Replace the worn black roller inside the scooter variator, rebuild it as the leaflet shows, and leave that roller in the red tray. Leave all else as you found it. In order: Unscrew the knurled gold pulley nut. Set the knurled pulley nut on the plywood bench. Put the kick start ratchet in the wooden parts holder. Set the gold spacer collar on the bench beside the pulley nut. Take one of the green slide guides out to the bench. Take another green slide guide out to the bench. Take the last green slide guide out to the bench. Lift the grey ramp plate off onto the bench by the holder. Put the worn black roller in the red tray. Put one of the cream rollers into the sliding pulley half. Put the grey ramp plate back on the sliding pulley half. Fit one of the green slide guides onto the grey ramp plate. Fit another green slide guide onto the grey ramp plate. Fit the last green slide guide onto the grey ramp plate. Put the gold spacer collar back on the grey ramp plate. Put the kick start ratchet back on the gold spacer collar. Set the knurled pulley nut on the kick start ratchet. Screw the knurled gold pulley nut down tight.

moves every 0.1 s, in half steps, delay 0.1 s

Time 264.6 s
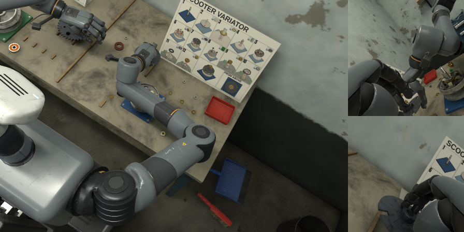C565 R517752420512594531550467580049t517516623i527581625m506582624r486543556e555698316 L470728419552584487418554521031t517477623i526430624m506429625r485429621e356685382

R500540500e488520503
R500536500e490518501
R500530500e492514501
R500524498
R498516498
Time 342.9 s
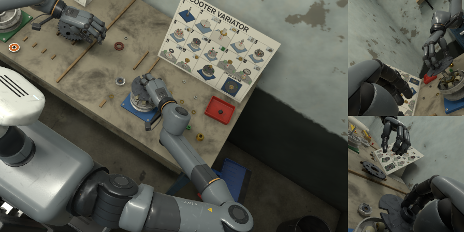C565 R521741377483590540463457582049t517516623i527582625m506583624r486543556e572684259 L470728419552584487418554521031t517477623i526430624m506429625r485429621e356686382

R500504498
R500506498
R500506500
R500504500
R500504500
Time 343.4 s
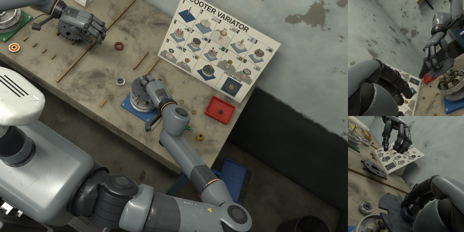C565 R522743377483590540463457582049t517516623i527582625m506583624r486543556e572685259 L470728419552584487418554521031t517477623i526430624m506429625r485429621e356686382

R500506500
R498506498
R498504498
hold
hold
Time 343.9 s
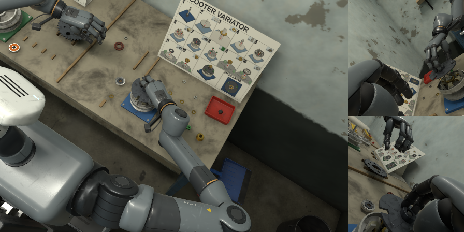C565 R521744376483590540463457582049t517516623i527582625m506583624r486543556e572687259 L470728419552584487418554521031t517477623i526430624m506429625r485429621e356686382

R500498500
Rt500515498i500490499
Ri500490499
R500500500i500490499
R500504500i500491499
R500506498i500491499
R500504498i500491499
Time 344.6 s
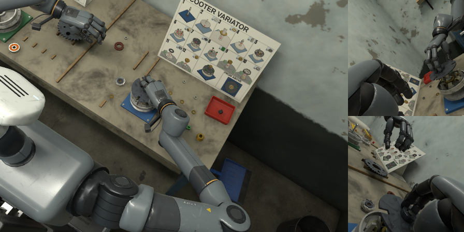C565 R522745377483590540463457582049t516516623i527582625m506583624r486543556e572688260 L470728419552584487418554521031t517477623i526430624m506429625r485429621e356686382

R500504500i500491499
R500504500i500491499
R500504500i500491499
R500504500i500491499
Ri500491499
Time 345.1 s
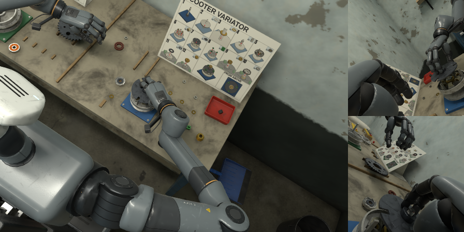C565 R522747377483590540463457582049t516516623i527582625m506583624r486543556e571689259 L470728419552584487418554521031t517477623i526430624m506429625r485429621e356686382

Ri500491499
Ri500491499
Ri500491499
Ri500491499
R500500498t502515498i500491499
R500502498i500491499
R500504500i500491499
R500504500i500491499
Ri500490500m499488498
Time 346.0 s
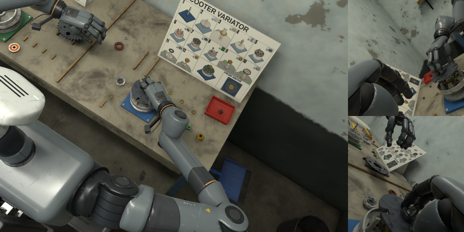C565 R522748377483590540463457582049t517517623i527582624m506583624r486543556e571690259 L470728419552584487418554521031t517477623i526430624m506429625r485429621e356686382

R500502500i500491500m499488498
R500502500i500490499
R500504500t500515499i500490499
Ri501490499m499489497
R500502500i501491499m499489497
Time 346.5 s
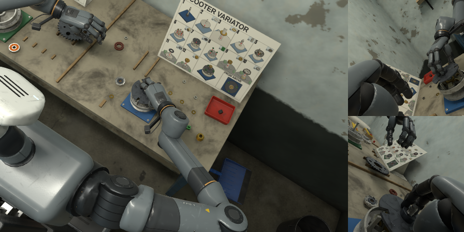C565 R522749377483590540463457582049t517516623i527581625m506582625r486543556e571691259 L470728419552584487418554521031t517477623i526430624m506429625r485429621e356686382

R500502500t501516498i501491499m499489497
R500504500i501491499m499489497
R500504498i501491499m499489497
R500502498i501491499m499489497
R500502500i501491499m499489497
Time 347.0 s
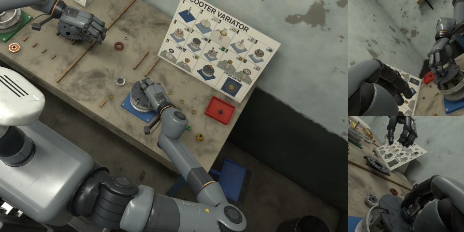C565 R522750376483590540463457582049t516516623i527581625m506582624r486543556e571692259 L470728419552584487418554521031t517477623i526430624m506429625r485429621e356686382

R500502500i501491499m499489497
R500502500i501491499m499489497
R500502500i501491499
R500502500i501491499
R500502498i501491499
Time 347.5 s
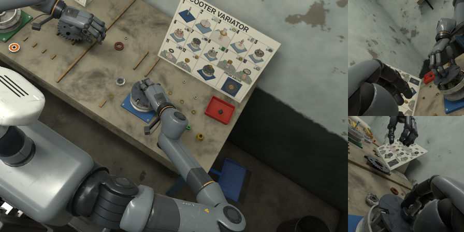C565 R522751377483590540463457582049t516516623i527582625m506582624r486543556e571693259 L470728419552584487418554521031t517477623i526430624m506429625r485429621e356686382

R500502498i501491499
R500500500i501491499
Ri501491499
Ri501491499
Ri501491499
R500494500i501491499
